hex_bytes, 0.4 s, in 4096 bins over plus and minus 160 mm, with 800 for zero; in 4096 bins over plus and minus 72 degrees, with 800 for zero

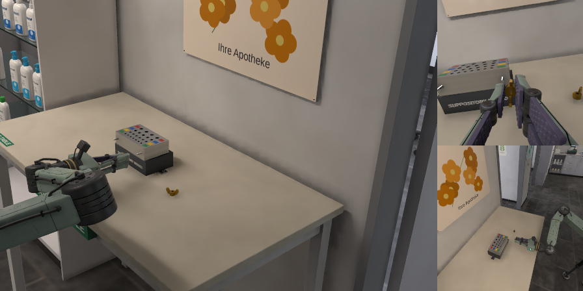R -256 755 1438, 75 9 65, 64 14 -76, 13. Base. Camera 837, 2 44 90, 100 -4 0

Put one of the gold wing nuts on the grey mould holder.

79377094A818866748FFF800800800
